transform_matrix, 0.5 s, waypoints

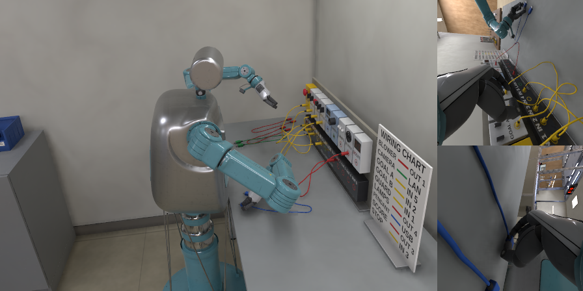R 203 -119 4, -57 34 -74, -51 -86 0, 4, tips 18 33 106, 18 61 108, 6 44 64. L 438 348 229, 67 0 -75, -1 100 -1, 11, tips 18 -28 106, 18 -66 107, 6 -43 74. Base. Camera 76 -1429 921, 3 90 -44, 99 -8 -9
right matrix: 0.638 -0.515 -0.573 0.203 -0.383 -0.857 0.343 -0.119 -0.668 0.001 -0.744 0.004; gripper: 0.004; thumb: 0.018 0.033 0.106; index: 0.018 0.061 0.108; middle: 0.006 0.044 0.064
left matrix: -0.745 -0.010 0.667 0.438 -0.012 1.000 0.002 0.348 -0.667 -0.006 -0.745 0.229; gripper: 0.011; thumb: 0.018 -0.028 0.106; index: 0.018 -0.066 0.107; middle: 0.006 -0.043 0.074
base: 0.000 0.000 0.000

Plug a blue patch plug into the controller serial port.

right matrix: 0.595 -0.605 -0.529 0.213 -0.450 -0.797 0.404 -0.111 -0.666 -0.002 -0.746 0.093; gripper: 0.000; thumb: 0.019 0.041 0.102; index: 0.020 0.050 0.103; middle: 0.006 0.045 0.063
left matrix: -0.745 -0.010 0.667 0.437 -0.012 1.000 0.002 0.348 -0.667 -0.006 -0.745 0.230; index: 0.017 -0.065 0.107; middle: 0.006 -0.043 0.073
